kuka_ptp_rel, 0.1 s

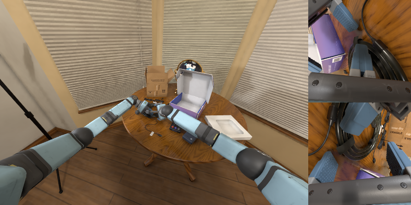R joints 61 -1 -74 64 -151 44 -53, 743 163 60, 64 47 -60, 49 35 80, 94. L joints 49 25 -39 56 101 -80 8, 742 216 33, -2 -85 -53, 1 53 -85, 0. Torso joints 205. Camera 153 25 545, 80 23 -55, 28 -96 0

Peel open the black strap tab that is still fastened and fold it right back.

R: PTP_REL {A1 -0.06, A2 -0.09, A3 -0.05, A4 -0.44, A5 0.10, A6 -0.35, A7 -0.13}
L: PTP_REL {A1 0.09, A2 -0.35, A3 -0.07, A4 -0.71, A5 -0.09, A6 0.03, A7 -0.41}
